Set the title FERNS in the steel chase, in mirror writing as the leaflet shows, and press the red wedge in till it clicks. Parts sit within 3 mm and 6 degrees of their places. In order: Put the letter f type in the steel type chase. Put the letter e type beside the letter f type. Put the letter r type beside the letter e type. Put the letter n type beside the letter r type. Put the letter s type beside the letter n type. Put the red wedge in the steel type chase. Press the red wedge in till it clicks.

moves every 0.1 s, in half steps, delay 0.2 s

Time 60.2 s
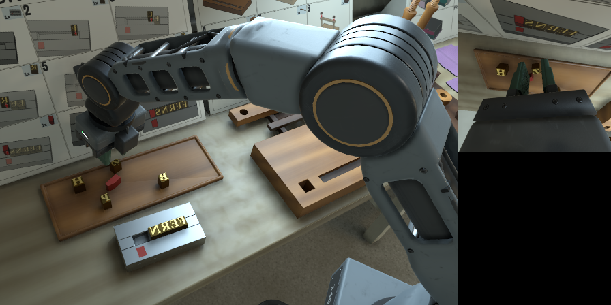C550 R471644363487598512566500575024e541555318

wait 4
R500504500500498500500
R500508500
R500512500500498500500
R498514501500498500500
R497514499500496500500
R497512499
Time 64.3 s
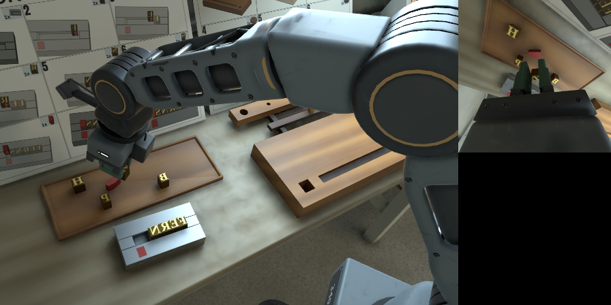C550 R476637350483598506531500595016e548546311

R518498461498466501500
R518498461500466500500
R517498459500466500500
R517500459499466498500
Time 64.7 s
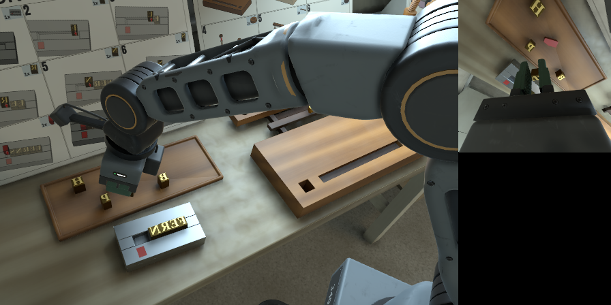C550 R479637341482598501506500600016e551542308

R518500461499466498500
R520500460500466500500
R520500460500466500500
R518502461500468500500
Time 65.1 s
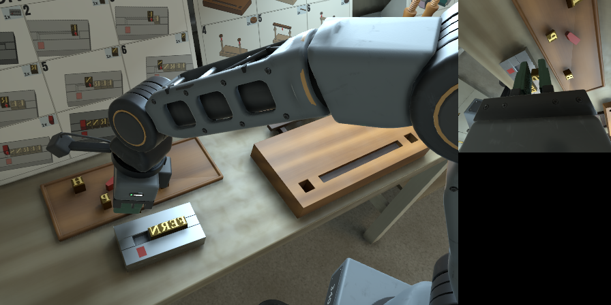C550 R483637333482598497481500598016e554539304

R514510470500474500500
R511520479500482500500
R505522490
R502518496
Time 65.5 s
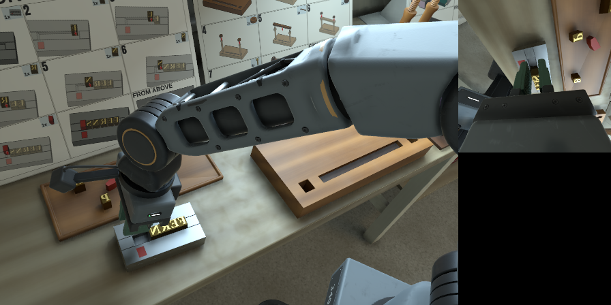C550 R486638325483598493460500592016e557537302

R500510500
hold
hold
hold
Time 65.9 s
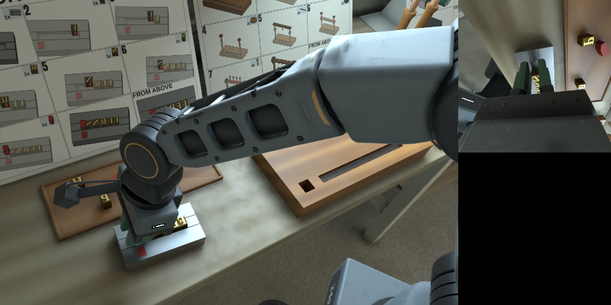C550 R487642324484598492456500590016e555538302

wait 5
R500502500
R500504500
R498508501
R498510501500498500500
R498512501
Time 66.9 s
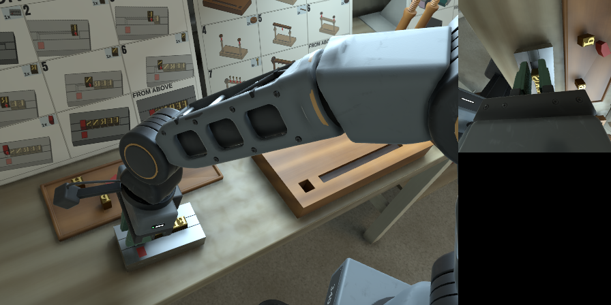C550 R487642324484598492457500590016e555538302

R500510500
R500508500
R500508500
R503506501
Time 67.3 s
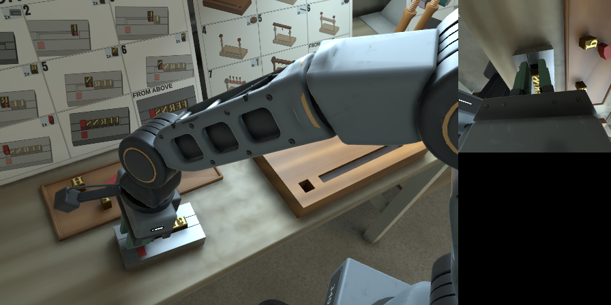C550 R487644324484598492456500590016e554539303

hold
hold
hold
hold
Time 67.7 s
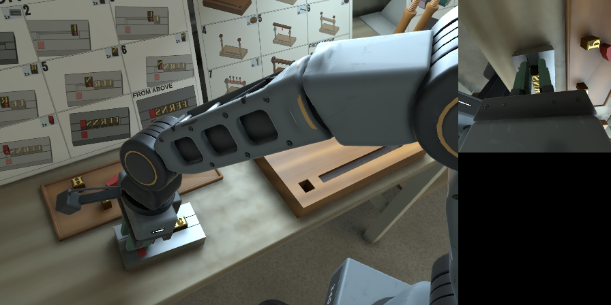C550 R487646324484598492456500590016e553540303

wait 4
R501500502500500500515
R501498502500500500508
hold
hold
hold
R500500500500500500496
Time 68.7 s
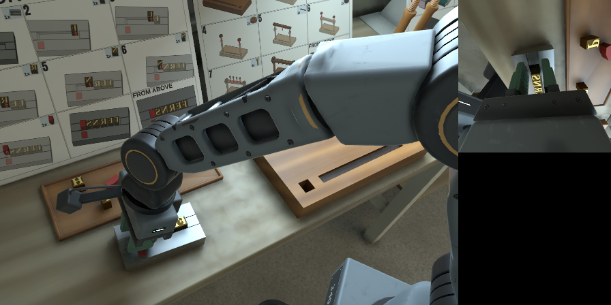C550 R487645324483598492456500590031e553540303

hold
hold
R500500500500500500497
hold
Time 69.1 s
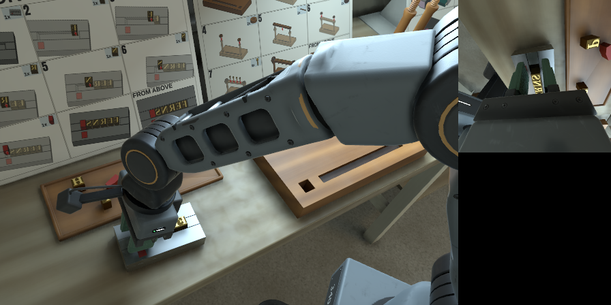C550 R487645324484598492456500590027e553539303

hold
R500500500500500500507
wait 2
R500490500
R500478500
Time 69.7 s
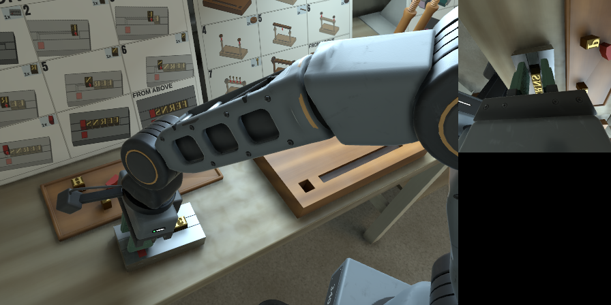C550 R487645324484598492456500590024e553540303

R498466504498498501500
R495462510495494503500
R487474525491486508500
R482490535487480513500
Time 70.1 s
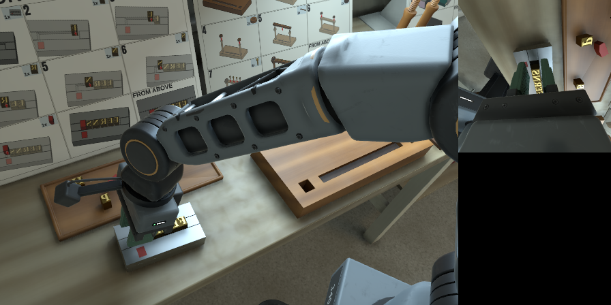C550 R487640324483598491455500589024e555538302

R480500543484476517500
R480500543484474517500
R480500543484474517500
R478500544486474518500
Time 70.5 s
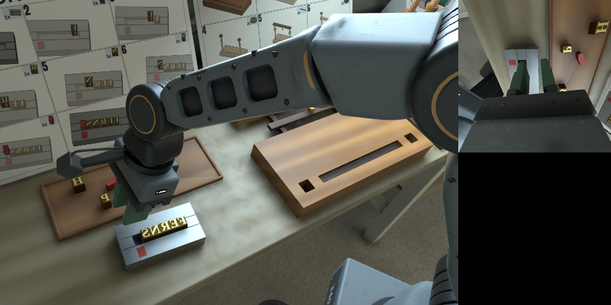C550 R483638332476595479442504581024e555540307

R480500543486476518500
R481500542484476517500
R481500542484476517500
R481500545484474517500
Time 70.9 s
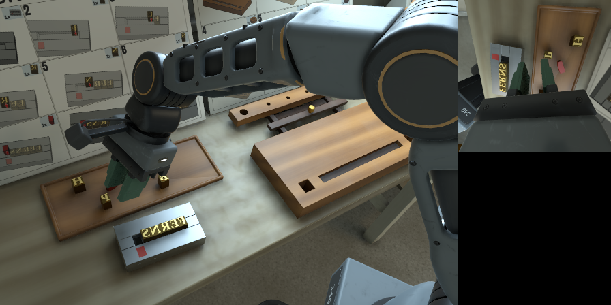C550 R479638341470588464428504569024e551545316

R481500545484474517500
R483502541486476516500
R489516528490484511500
R494530513494492506500
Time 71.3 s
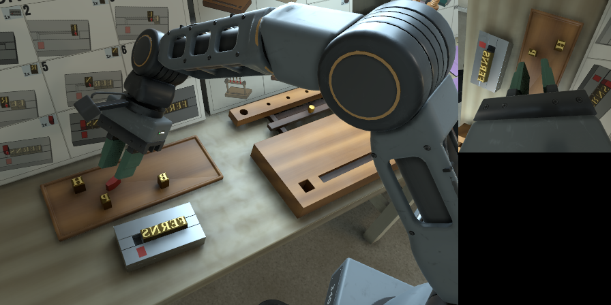C550 R474638350468580448416501554024e546554325

R499530506
R499520503
R500510500
R500504500500500500500
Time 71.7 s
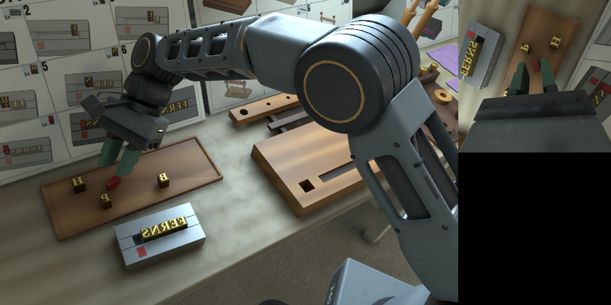C550 R473643353469576443413500549024e544562331

hold
R500500500
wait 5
R500504500
R500508500
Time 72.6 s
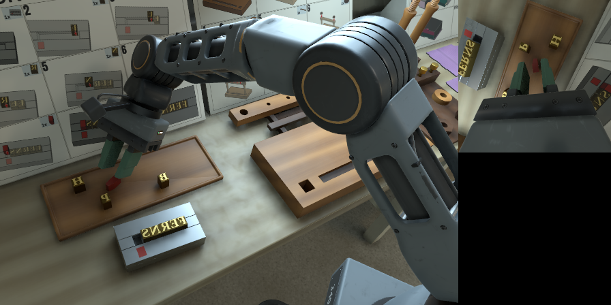C550 R473644353468576444413500549024e543562331

R500512500
R502514499
R502514499
R500514500
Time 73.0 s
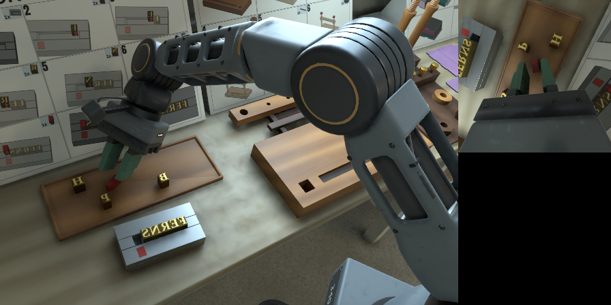C550 R473646353468576444413500549024e543563331

R500512500
R500510500
hold
hold
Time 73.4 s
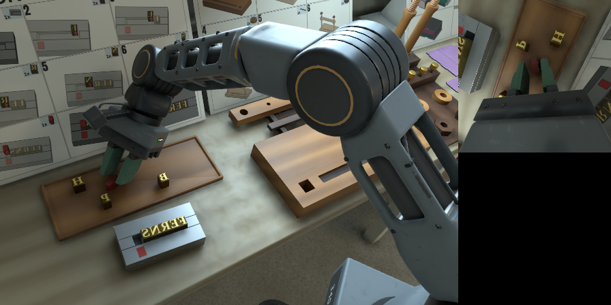C550 R473648353468576443413500549024e542564332

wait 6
R500502500500500500494
hold
R499502498
hold
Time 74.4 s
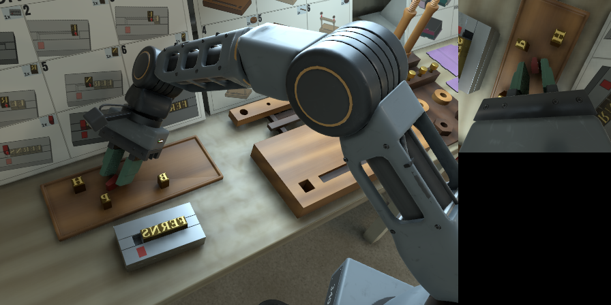C550 R473649352468576444413500549024e542565332

hold
R503500501500500500494
hold
R500500500500500500496
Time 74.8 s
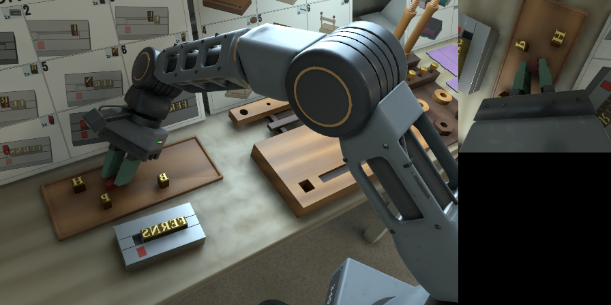C550 R473649352468576444413500549014e542565332

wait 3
R500500500500500500497
hold
R500500500500500500497
hold
hold
R500490500
R500476500
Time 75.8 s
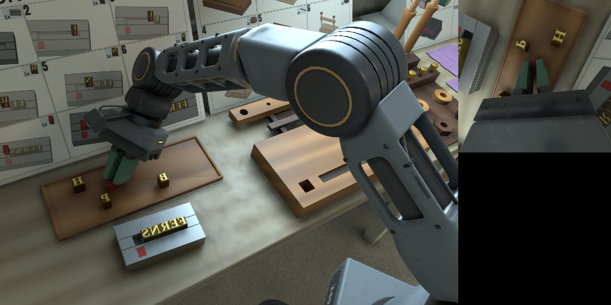C550 R473649352468576444413500549011e542565332

R500460500
R500450500
R502448499500504496500
R502454496498510489500
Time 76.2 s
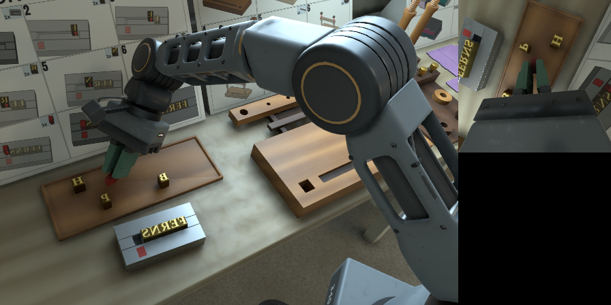C550 R473643352468576444413500549011e543562331

R504472491498516482500
R505490490500520477500
R504500488500522474500
R506502487499524472500
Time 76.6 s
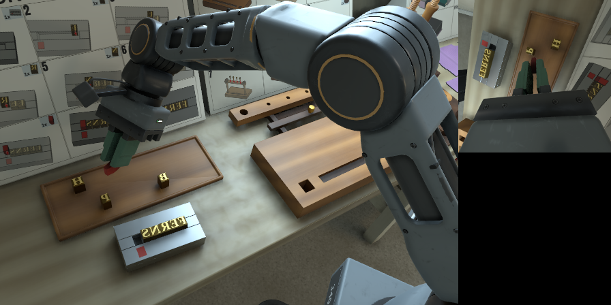C550 R474636351471579446418508556011e545558328

R508502486499524472500
R507500489499524472500
R506500487500524474500
R506500487499522475500
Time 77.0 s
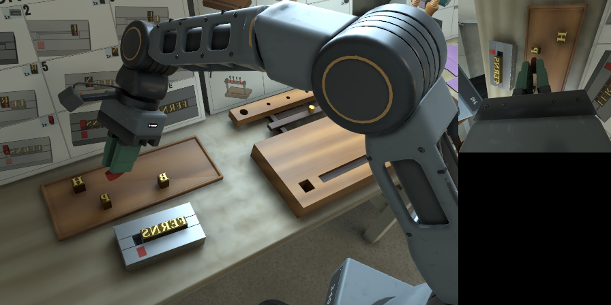C550 R476636349478584450432523569011e545556325

R507500489498522473500
R507500489499524472500
R506502487499524472500
R508500486500524474500
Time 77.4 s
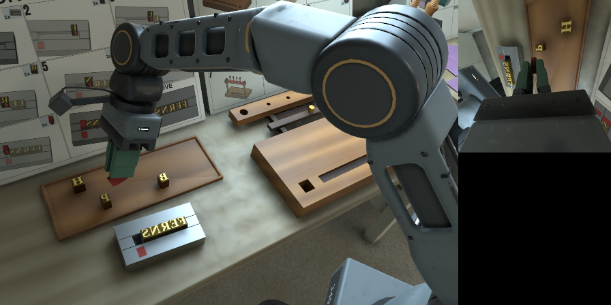C550 R477636346485586452447534578010e544555323

R506500487499524475500
R508500486498522473500
R508500486498522473500
R506500487499524472500
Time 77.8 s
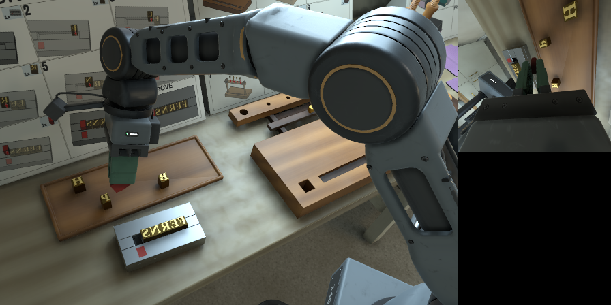C550 R479636343495588454472543586010e543555322

R506500487500524474500
R506500487499522472500
R508500486498522473500
R508500486499524475500
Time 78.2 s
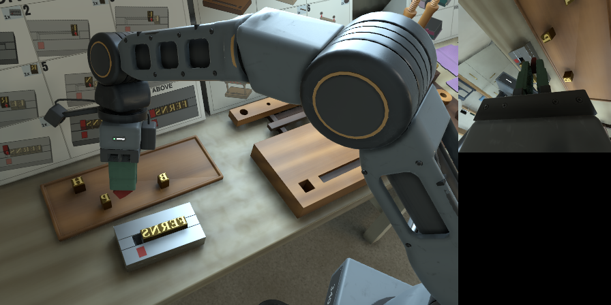C550 R480636341503588453493547588010e542556321

R508500486500524474500
R508498486499524472500
R507498484498524473500
R507500484498522473500
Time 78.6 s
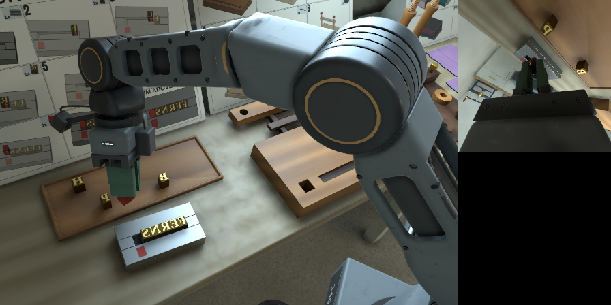C550 R482636337513586451521546587010e540557320

R507498484499522472500
R506498487499524472500
R506498487500524474500
R506500487499524475500
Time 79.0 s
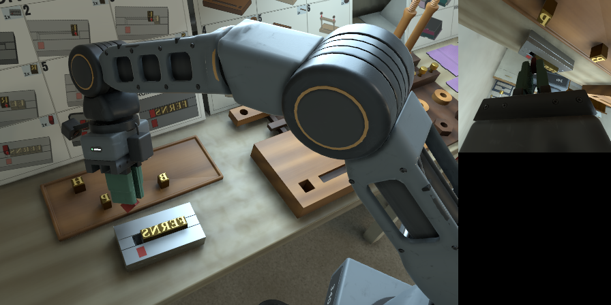C550 R484636334522582448544540581010e538559320

R507498484498524473500
R505498485498524473500
R505498485500522474500
R506498487500522474500
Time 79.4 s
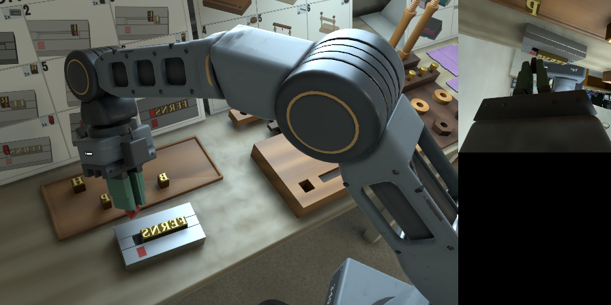C550 R485635331527577443564530571010e537560320

R508498486498524473500
R505498485498524473500
R505498485499524472500
R505500485500522474500
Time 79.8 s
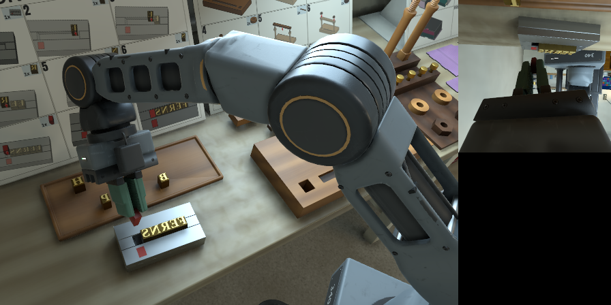C550 R486635328531571437580517558010e535562320

R504510488499518479500
R502518492499514487500
R502522496499508491500
R502518499
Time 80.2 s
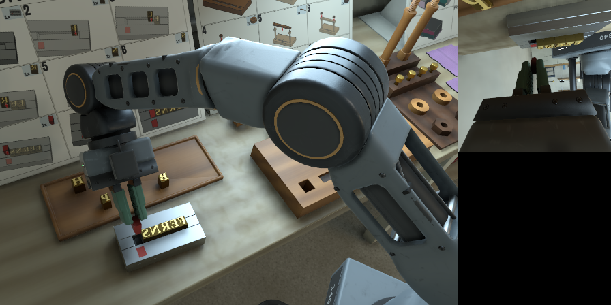C550 R487635325533566433588503547010e534564321

R500510500500500500500
hold
hold
R500500500
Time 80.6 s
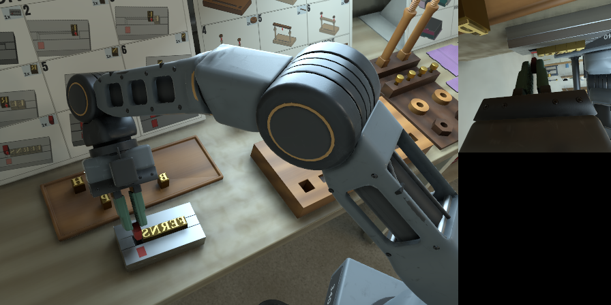C550 R487639325533565431590500544010e533566321

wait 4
R500502500
R499504498
R499508498
R500510500
R500510500
R500510500
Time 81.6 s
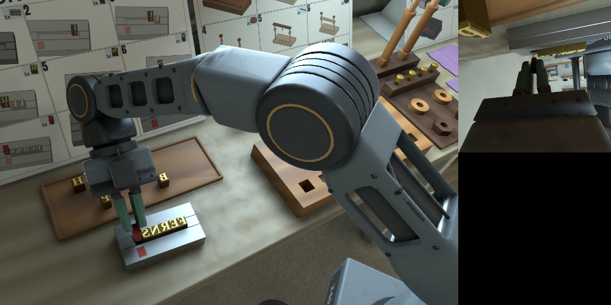C550 R487640325533565431590500544010e533566321

R500510500
R500508500
R500506500
R500506500
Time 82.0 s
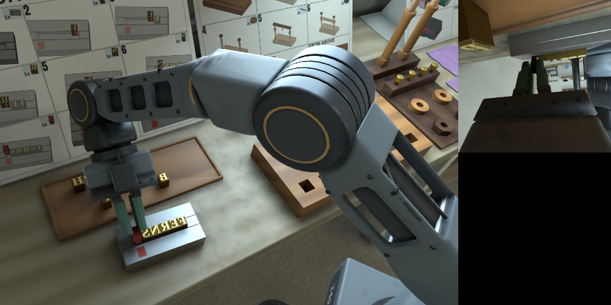C550 R487642325533565431590500544010e533567322

hold
hold
hold
hold
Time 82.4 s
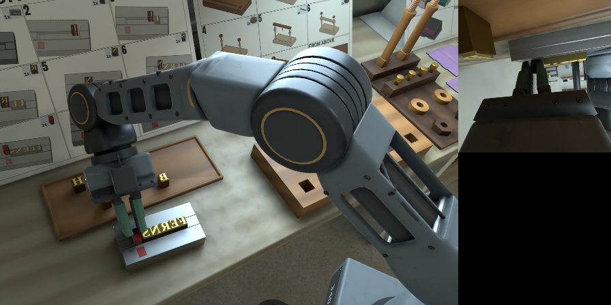C550 R487643325533565431590500544010e532568322

hold
hold
hold
hold
R500500500500500500515
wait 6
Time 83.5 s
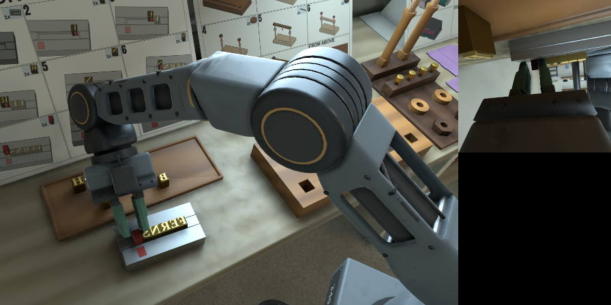C550 R487643325533565431590500544023e532568322

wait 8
R500490500
R500478500
R500464500501498502500
R502458499500494504500
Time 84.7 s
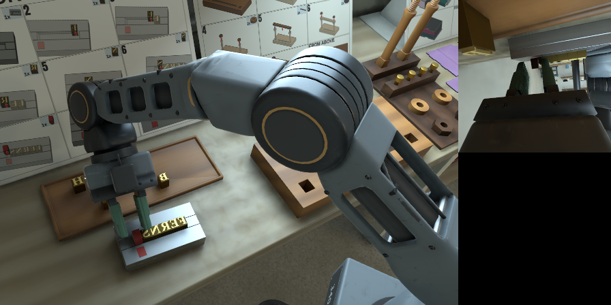C550 R487642325533565431590500544025e533567322

R502470499504484510500
R502490499505476516500
R499500498506472517500
R501502497506470517500
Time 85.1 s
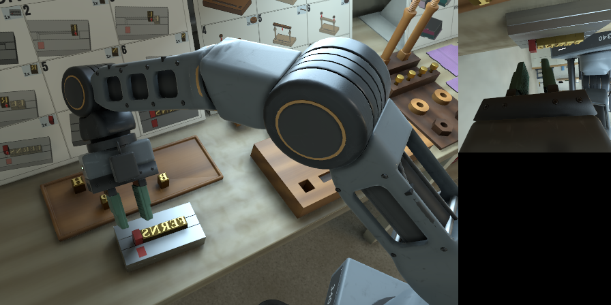C550 R488635325534567434587503549025e534563320

R501502497506470517500
R502502499506470517500
R500502500507472519500
R500502500507472519500
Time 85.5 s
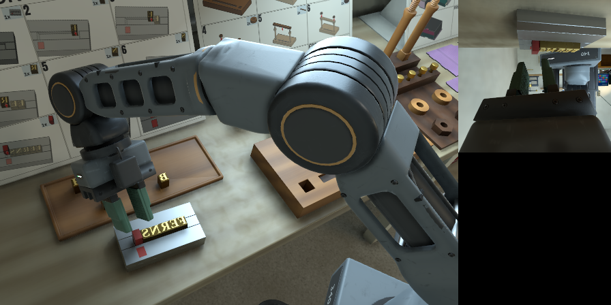C550 R487636324538575446572512568025e535561317

R499500498506472517500
R499502498506470517500
R499502498508470516500
R499502498508472516500
